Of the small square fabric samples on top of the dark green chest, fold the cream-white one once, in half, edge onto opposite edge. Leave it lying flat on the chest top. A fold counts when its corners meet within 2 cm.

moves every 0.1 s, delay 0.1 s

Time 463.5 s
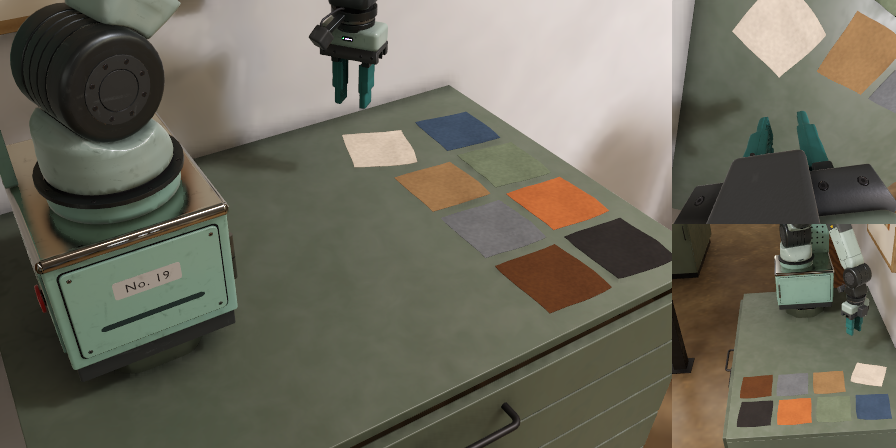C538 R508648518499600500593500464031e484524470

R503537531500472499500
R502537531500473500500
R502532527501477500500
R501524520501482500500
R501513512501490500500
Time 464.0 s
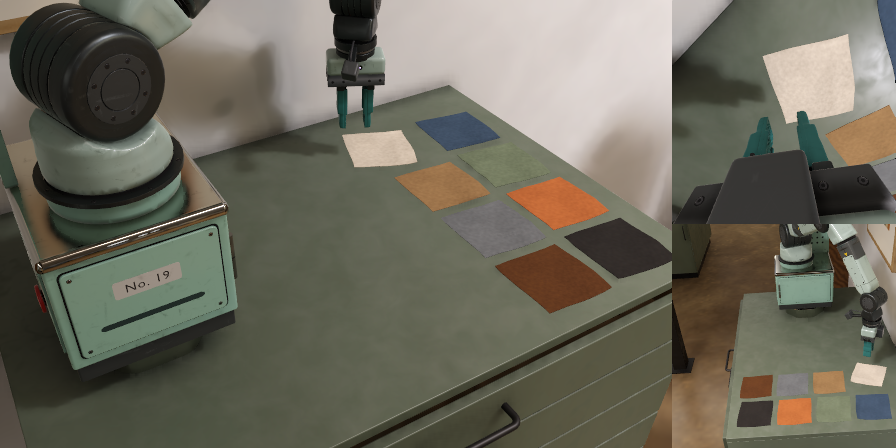C538 R509666533500600500599500510031e492544483

R501505504500496500500
hold
R500500500
hold
R500507501
R500517502500499500500
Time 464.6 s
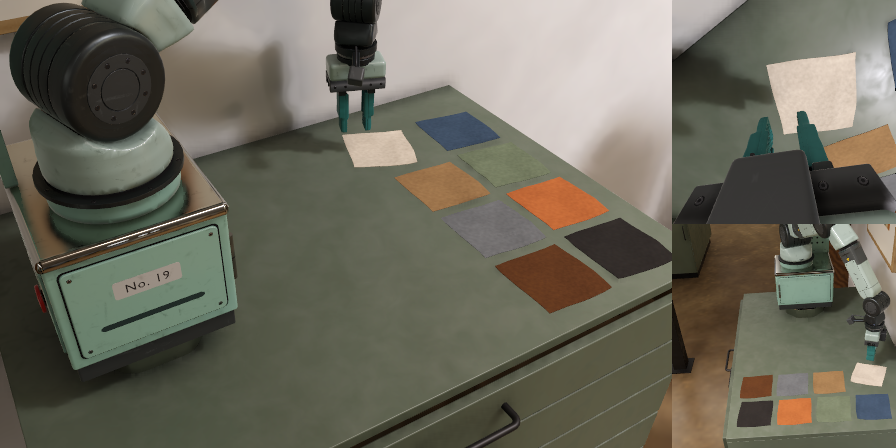C538 R509669535500600500599500516031e493548484

R499523503500498500500
R499522502500498499500
R499518501
R500513501501499500500
R500508500
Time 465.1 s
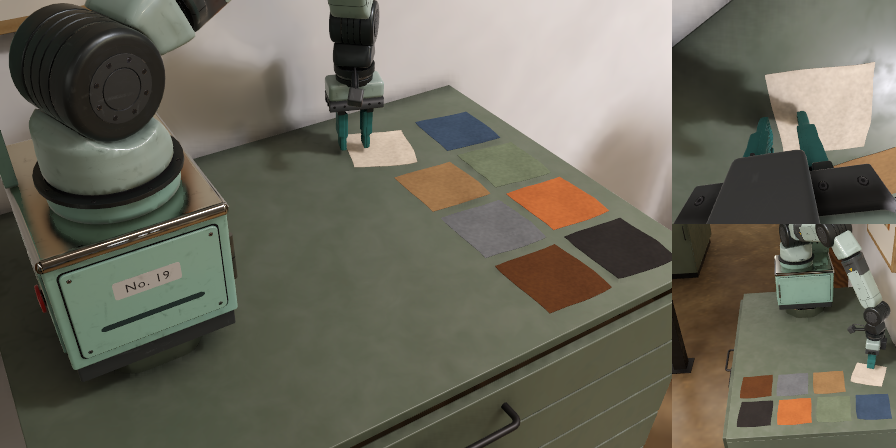C538 R508679536500600500598500519031e493555488

R500505500500500500500
R500503500
R500503500
R500503500
hold
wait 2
